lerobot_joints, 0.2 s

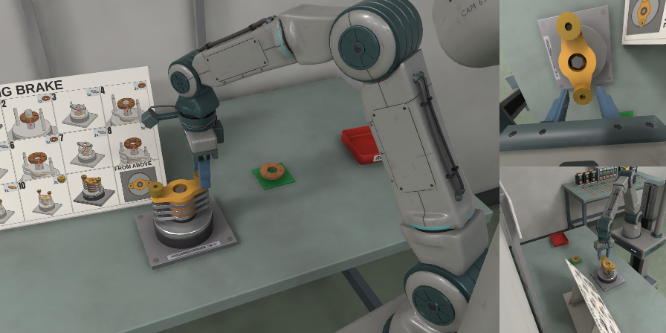R joints -13 24 10 97 -4 59 129, 533 181 991, 0 0 -100, 97 -25 0, 44. Torso joints 480. Camera -237 526 1657, 68 -40 -61, -52 -86 -1
{"j1.pos": -13.5, "j2.pos": 23.9, "j3.pos": 9.7, "j4.pos": 97.4, "j5.pos": -4.5, "j6.pos": 59.1, "j7.pos": 129.0, "grip.pos": 40, "t1.pos": 479.6}

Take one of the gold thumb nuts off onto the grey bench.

{"j1.pos": -18.6, "j2.pos": 23.6, "j3.pos": 3.0, "j4.pos": 97.6, "j5.pos": -1.3, "j6.pos": 58.9, "j7.pos": 156.4, "grip.pos": 40, "t1.pos": 479.6}
